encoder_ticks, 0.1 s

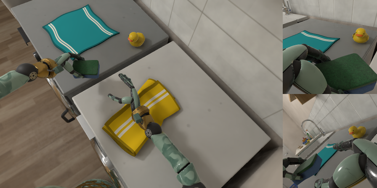R joints 98 63 78 109 -49 3 48, 484 -88 109, 16 98 -7, 99 -16 0, 78, tips 12 16 105, 19 101 98, 3 112 98. L joints 138 12 28 73 -17 -21 43, 559 50 99, 14 -63 -76, -97 -23 1, 51, tips 13 -5 105, 18 -68 106, 4 -70 105. Torso joints 530. Camera 191 -200 710, 44 2 -90, 15 -99 6
3165,2768,2938,3294,1492,2083,2597,78,12,16,105,19,101,98,3,112,98,3616,2182,2361,2884,1851,1813,2533,51,13,-5,105,18,-68,106,4,-70,105,530

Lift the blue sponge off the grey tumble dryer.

3162,2768,2941,3294,1492,2083,2597,79,12,16,105,20,104,96,4,113,98,3558,2231,2462,2833,1858,1747,2403,37,13,-10,105,18,-66,105,3,-68,105,530
